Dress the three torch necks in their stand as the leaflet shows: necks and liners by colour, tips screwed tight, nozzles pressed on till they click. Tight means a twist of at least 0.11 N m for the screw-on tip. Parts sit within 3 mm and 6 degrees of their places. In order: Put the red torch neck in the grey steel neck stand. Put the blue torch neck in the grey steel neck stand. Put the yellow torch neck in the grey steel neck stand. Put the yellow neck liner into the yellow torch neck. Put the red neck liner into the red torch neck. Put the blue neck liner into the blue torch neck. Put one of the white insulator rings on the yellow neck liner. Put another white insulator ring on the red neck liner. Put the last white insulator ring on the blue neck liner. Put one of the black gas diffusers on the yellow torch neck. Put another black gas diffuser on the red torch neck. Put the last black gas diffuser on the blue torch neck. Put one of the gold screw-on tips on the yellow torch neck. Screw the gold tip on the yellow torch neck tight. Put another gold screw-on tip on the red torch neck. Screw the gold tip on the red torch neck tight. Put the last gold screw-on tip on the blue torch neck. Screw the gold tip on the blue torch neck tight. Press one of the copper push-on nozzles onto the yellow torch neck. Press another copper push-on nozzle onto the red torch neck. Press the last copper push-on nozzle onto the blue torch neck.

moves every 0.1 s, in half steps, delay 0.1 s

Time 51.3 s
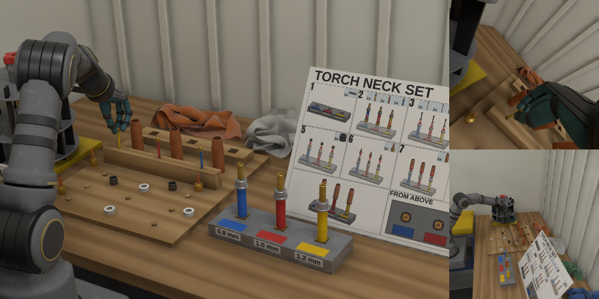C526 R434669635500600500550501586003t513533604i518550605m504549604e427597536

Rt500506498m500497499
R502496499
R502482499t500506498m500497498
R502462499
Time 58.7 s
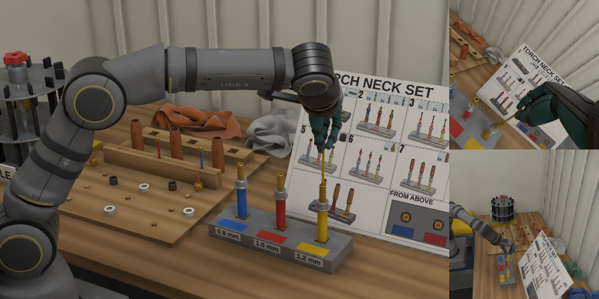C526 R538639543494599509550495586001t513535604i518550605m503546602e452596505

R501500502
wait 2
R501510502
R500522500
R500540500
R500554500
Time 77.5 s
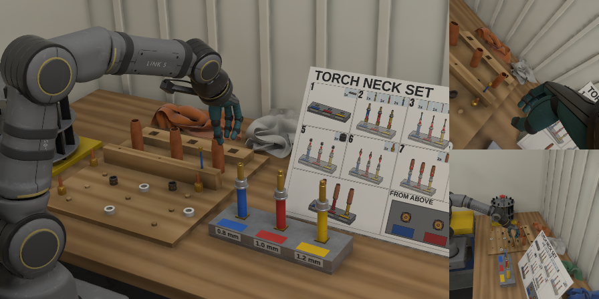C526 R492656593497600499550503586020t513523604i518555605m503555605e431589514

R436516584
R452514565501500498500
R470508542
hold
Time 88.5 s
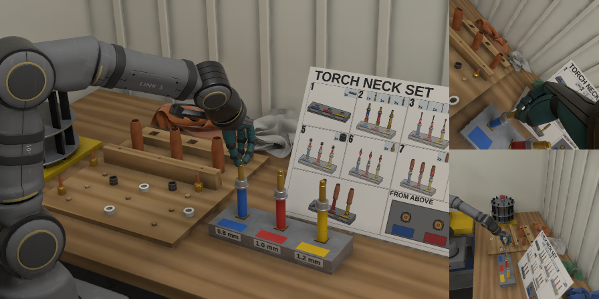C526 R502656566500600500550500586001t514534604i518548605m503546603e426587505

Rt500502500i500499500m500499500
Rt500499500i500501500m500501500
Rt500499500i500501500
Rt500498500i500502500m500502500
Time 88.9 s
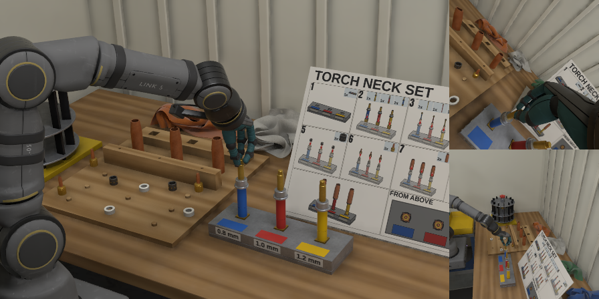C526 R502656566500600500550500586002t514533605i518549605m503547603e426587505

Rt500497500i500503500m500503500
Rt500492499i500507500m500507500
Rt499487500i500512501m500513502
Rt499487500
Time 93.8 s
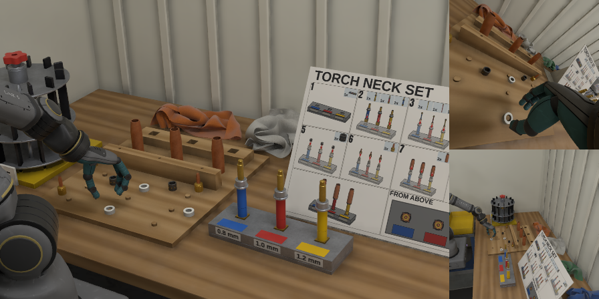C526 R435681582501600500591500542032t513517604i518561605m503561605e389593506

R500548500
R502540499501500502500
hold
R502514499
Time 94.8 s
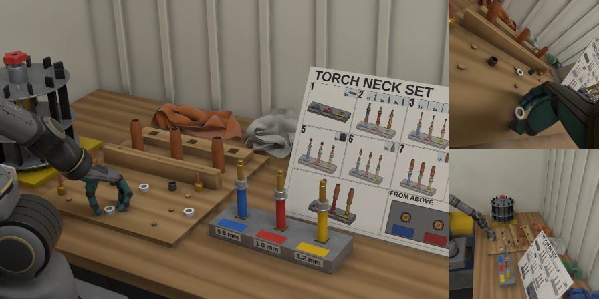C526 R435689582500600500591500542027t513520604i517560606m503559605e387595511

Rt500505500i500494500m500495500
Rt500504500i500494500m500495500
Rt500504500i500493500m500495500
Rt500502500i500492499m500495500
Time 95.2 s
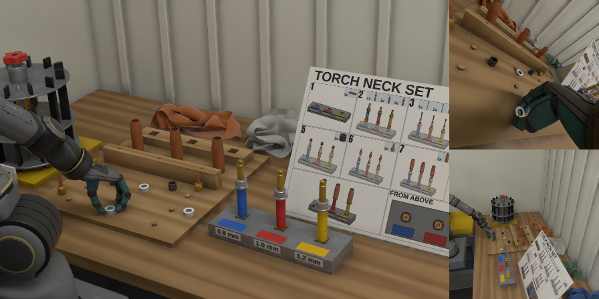C526 R435689582500600500591500542018t513524605i518555606m503554605e387595511

Ri500496499m500499500
Rt501507498i500495498m500499499
Rt501509498i500495498
Rt501509498i500493498m500497499
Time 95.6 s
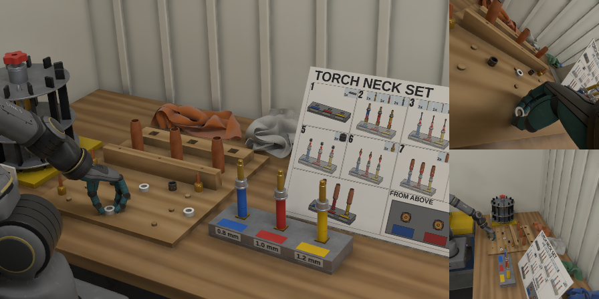C526 R435689582500600500591500542016t513524605i518554606m503553605e387595511

hold
hold
R504486499
R511470495
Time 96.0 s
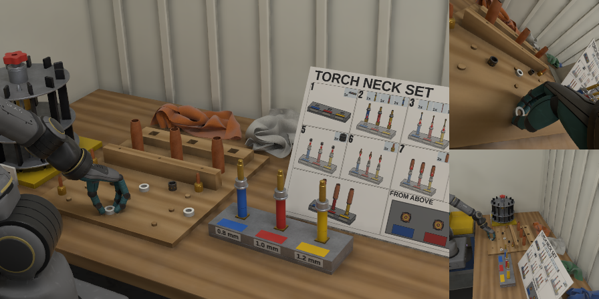C526 R435689582500600500591500542016t513525605i518553606m503552605e387595510

R534452480t500507498m501498499
R560444462t500506499i499495499
R586440445
R605442436t501507498
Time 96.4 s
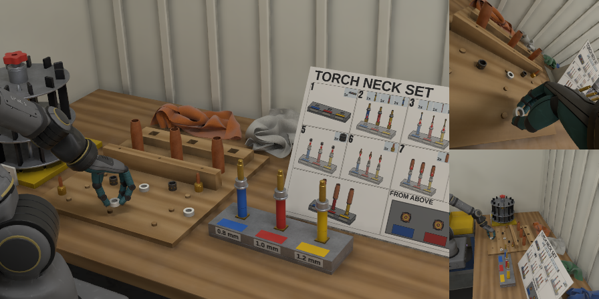C526 R442681578500600500591500542016t512524605i518553606m504552605e392592504

R616444432t501509498i500494499
R624446432i500494498
R629448433t502509498
R631448434t502508498
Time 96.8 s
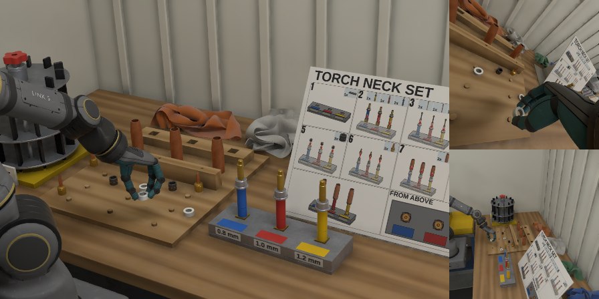C526 R457673569499600500591500543016t512524605i518553606m504552605e395591498

R632448438
R635450442
R638452445
R639452447
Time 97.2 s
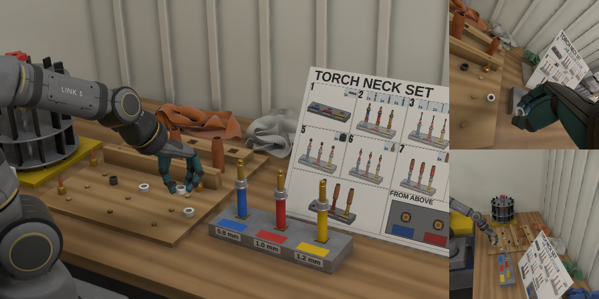C526 R477666560499600500590501543016t513524605i518553606m504552605e401589496

R639454449
R640454451
R641456454
R644458458
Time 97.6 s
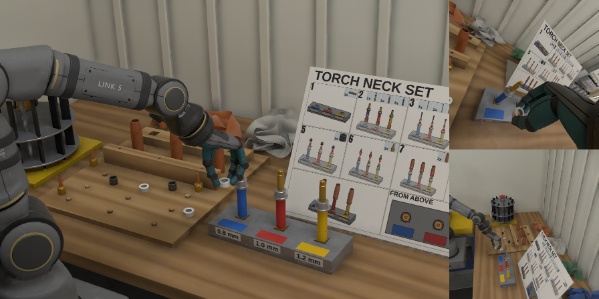C526 R500658552499600500591501542016t513524605i518553606m504552605e414586499

R645460462
R644462466
R641468471
R634474475
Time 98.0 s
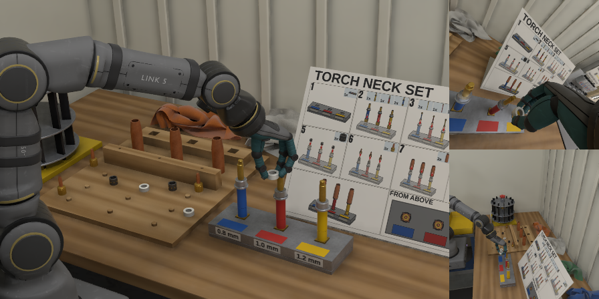C526 R522652546499600500591501542016t513524605i518553606m504552605e429587505

R613488481
R586498488
R552504494
hold
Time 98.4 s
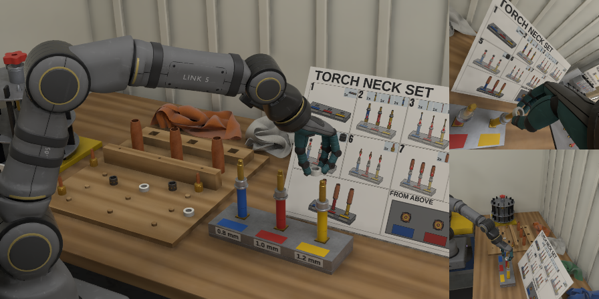C526 R537650544499600500591501542016t513524605i518553606m504552605e440591509

R510502499t502506499i499495499
hold
Rm500499500
Rt501507498
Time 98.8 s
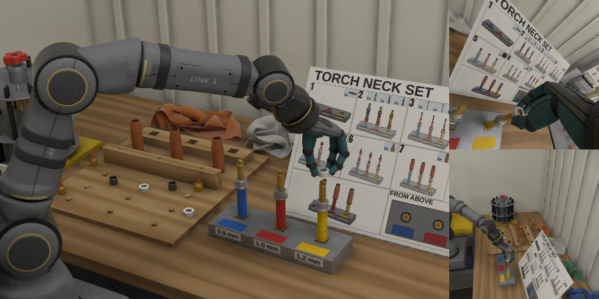C526 R538651543500600500591500542016t514524605i518553606m504552605e441591509

hold
hold
hold
hold
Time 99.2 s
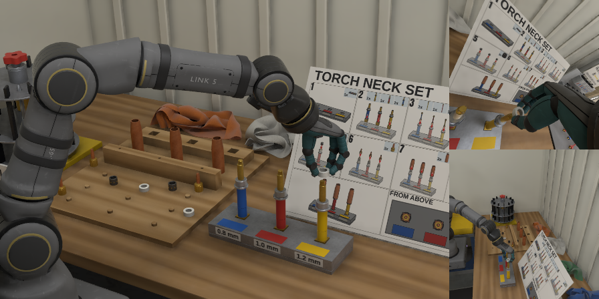C526 R538651543500600500591500542016t514524605i518553606m504553606e441591509

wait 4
R501502502
R499506502
R499510502
R501514502
R501518502
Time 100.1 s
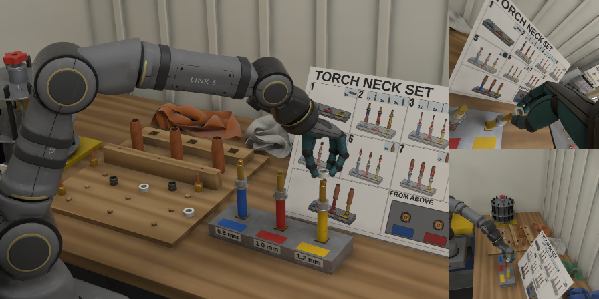C526 R538652544500600500591500542016t514524605i518553606m504553606e441591509

R500522500
R500524500t499507498m500498499
R500526500
R500530500
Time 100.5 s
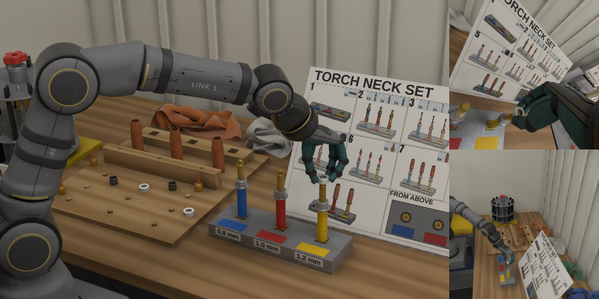C526 R538655544500600500591500542016t513525605i518553606m504552605e442591509

R500534500
R500536500
R501536502
R501532502
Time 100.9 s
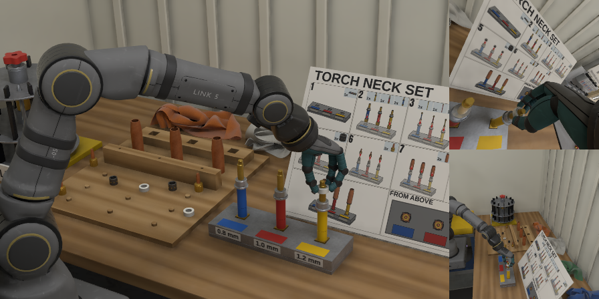C526 R538660544500600500591500542016t512525604i518553606m503553605e443592510

R501524502t502507498
R502514499
hold
hold
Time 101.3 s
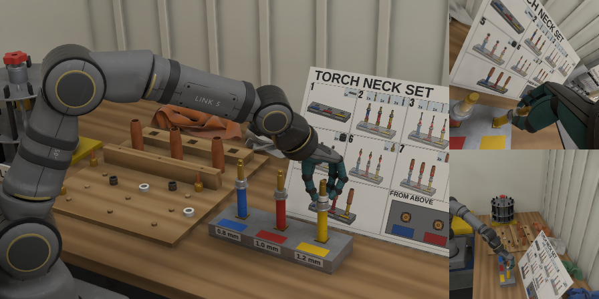C526 R538663544500600500591500542016t513525604i518553606m503553605e444592510

R500502500
hold
hold
Rt501505499i500496499
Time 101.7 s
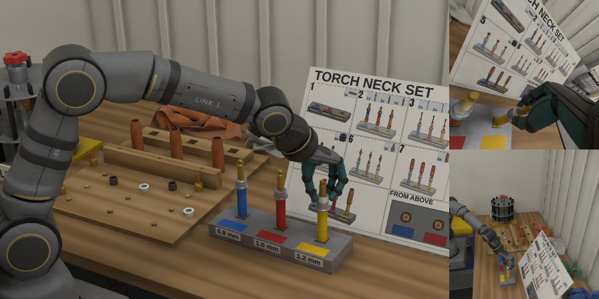C526 R538664544500600500591500542016t513525604i518553606m503552605e444592510

Rt500502500i500499500m500499500
Rt500499500i500501500m500501500
Rt500499500i500501500m500502500
Rt500498500i500502500m500503500
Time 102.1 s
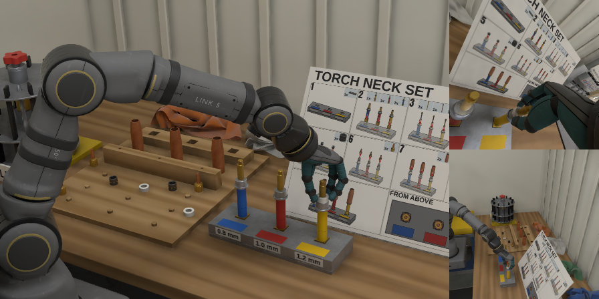C526 R538664544500600500591500542018t513523605i518554606m503553605e444592510

Rt500498500i500503500m500503500
Rt500495500i500507500m500506500
Rt500495500i500507499m500506500
Rm500505500
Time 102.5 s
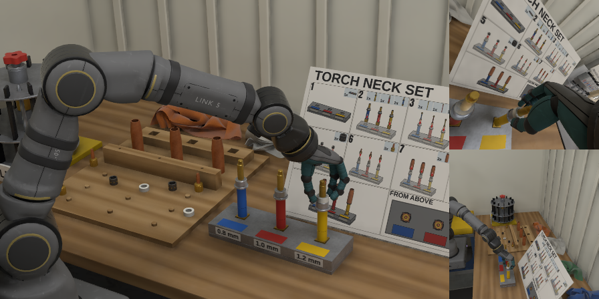C526 R538664544500600500591500542028t513519605i518560606m503559605e444592510

Ri500502499
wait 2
R500496500
R500484500i500499500
R500466500
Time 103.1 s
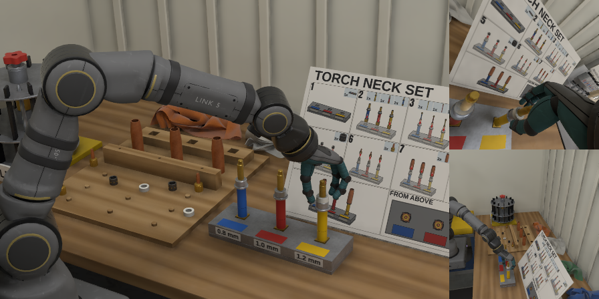C526 R538664544500600500591500542032t513517605i518562605m503562605e444592510

R494440500
R481424497
R445432495
R407458495500502500500
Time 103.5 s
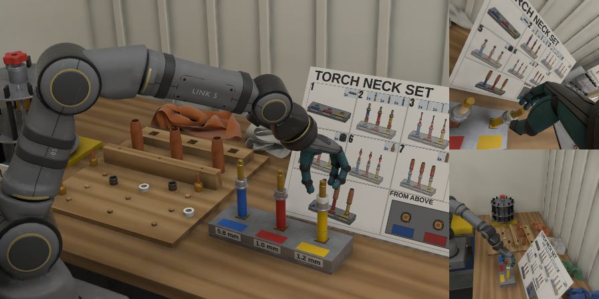C526 R537657544500600500591500542032t513517605i518561605m503562605e441591509

R377490499
R365514508500504500500
R365534521498504501500
R368546533499506502500
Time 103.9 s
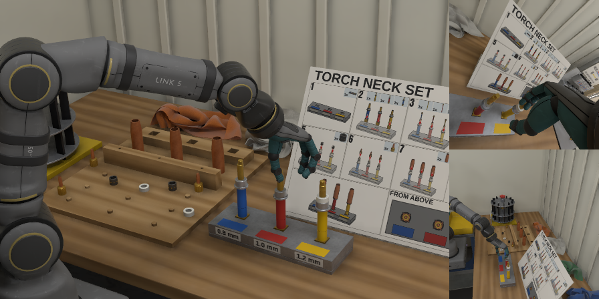C526 R519653543501600500591499541032t513517605i518561605m503562605e423587502

R373552544499506502500
R378556555501506502500
R385558565500506500500e450502499
R392560576500506500500e464502512
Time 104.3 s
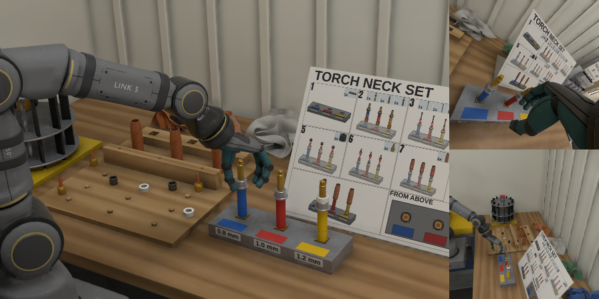C526 R500661550500600500593500538032t513517605i518561605m503562605e413587499

R401562586
R408562594501504502500
R419560597501504502500
R430552598
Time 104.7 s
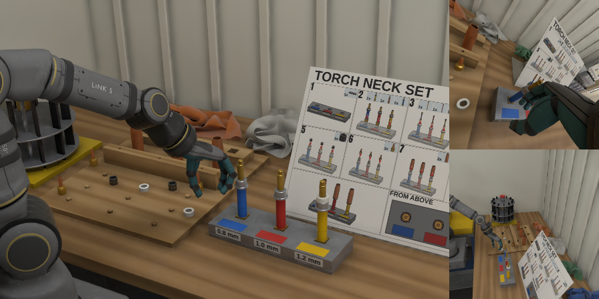C526 R484670563501600499593500536032t513517605i518561605m503562605e412587503

R448542587
R464532572
R480520547
hold
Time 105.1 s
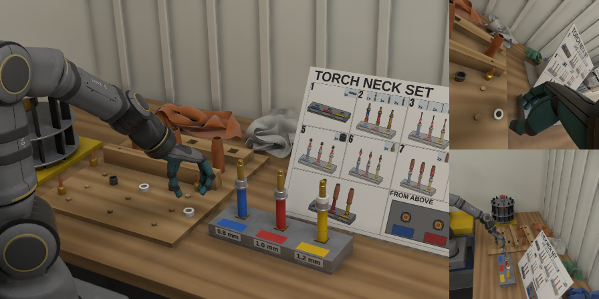C526 R476676575500600499594500534032t513517605i518561605m503562605e420587508

hold
hold
hold
hold
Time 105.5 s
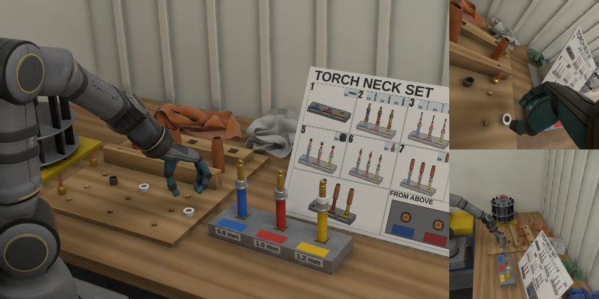C526 R475677578500600500594500534032t513517605i518561605m503562605e422587508

hold
hold
R501500498
hold
hold
R502500499
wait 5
R500520500
